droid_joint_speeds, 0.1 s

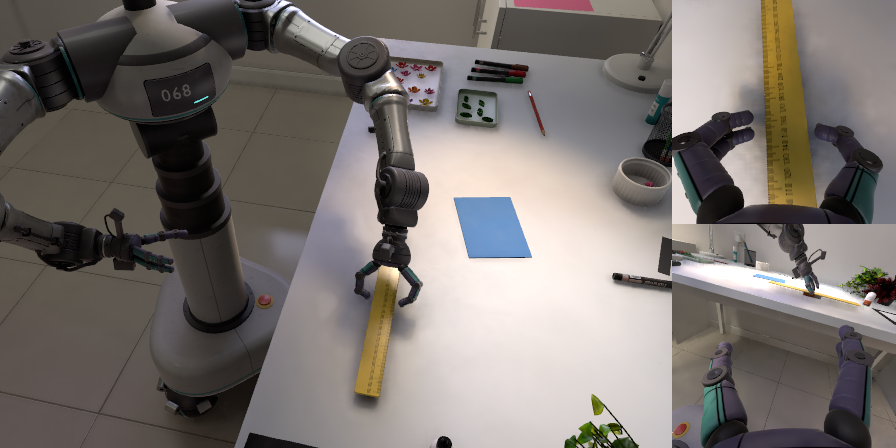R joints 96 41 7 124 -89 73 44, 255 -107 26, 53 84 -7, 82 -50 28, 83, tips 0 -50 96, 8 49 97, -8 49 97. L joints 87 26 65 55 130 28 -138, 522 117 17, 48 -48 -73, -79 -60 -13, 45, tips 0 29 84, 8 -27 85, -8 -27 85. Torso joints 214. Camera 884 -207 664, -59 39 -71, 55 84 0

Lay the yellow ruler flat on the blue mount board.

[0.00, 0.00, 0.00, 0.00, 0.00, 0.00, 0.00, 0.00, 0.000, 0.000, 0.000, 0.000, 0.000, 0.000, 0.000, 0.000, 0.000, -0.07, -0.05, 0.04, -0.09, 0.01, 0.01, -0.05, 0.46, 0.000, 0.000, 0.000, 0.000, 0.000, 0.000, 0.000, 0.000, 0.000, 0.000]
